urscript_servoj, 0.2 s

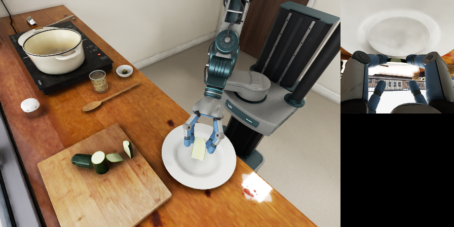R joints 52 -84 -11 148 -1 0 -45, 489 76 83, 59 38 -72, 5 87 50, 75, tips 0 -41 157, 40 0 158, 0 53 158, -53 0 158. Torso joints 582. Camera 820 282 646, -44 -49 -75, -77 64 4
servoj([0.9157, -1.4675, -0.2002, 2.5806, -0.0139, -0.0086, -0.7938])
rq_move(136)
set_thumb([0.000, -0.041, 0.157])
set_index([0.040, 0.000, 0.158])
set_middle([0.000, 0.053, 0.158])
set_ring([-0.053, 0.000, 0.158])
set_torso([0.582])

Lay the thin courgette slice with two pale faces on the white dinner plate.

servoj([0.9101, -1.4677, -0.1421, 2.5801, -0.0052, -0.0421, -0.7941])
rq_move(140)
set_thumb([0.000, -0.038, 0.157])
set_index([0.036, 0.000, 0.158])
set_ring([-0.054, 0.000, 0.158])
